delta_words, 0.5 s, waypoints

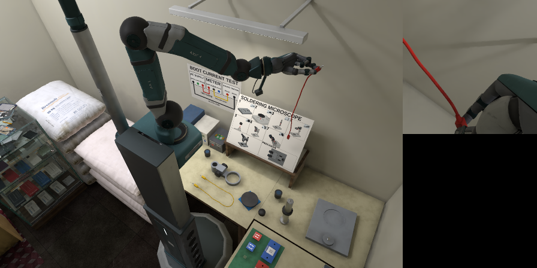R 321 501 739, 80 -2 -61, 60 -12 79, 1, tips 15 35 125, 16 57 126, 7 45 62. Base. Camera 2156, -7 72 69, 100 9 0

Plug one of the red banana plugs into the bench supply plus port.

R right 1 close 1t501509497i502490497m500500500 B456498545
